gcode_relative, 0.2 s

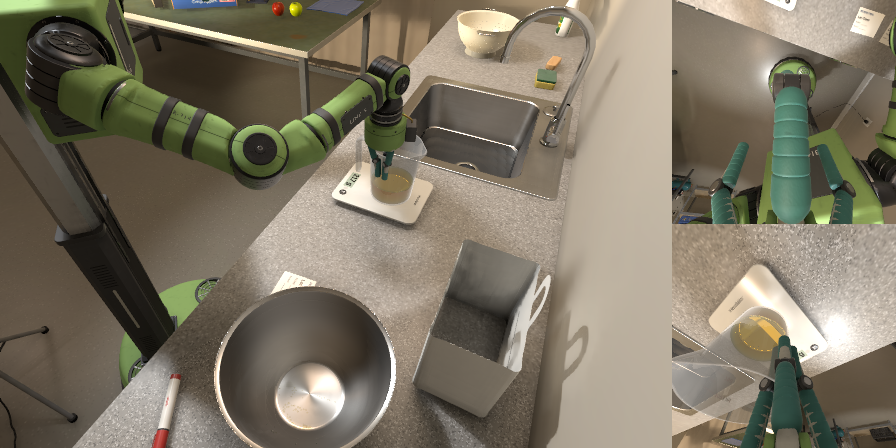R 594 -241 119, 7 5 -100, -80 -59 -9, 6. L 346 -57 450, 0 0 -100, 0 -100 0, 102. Camera 274 -881 673, 22 67 -71, 95 -31 0

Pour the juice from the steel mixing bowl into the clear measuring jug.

T1 G91 G1 X0.0 Y0.0 Z-0.5 A-0.1 B0.2 C0.0 S45.8
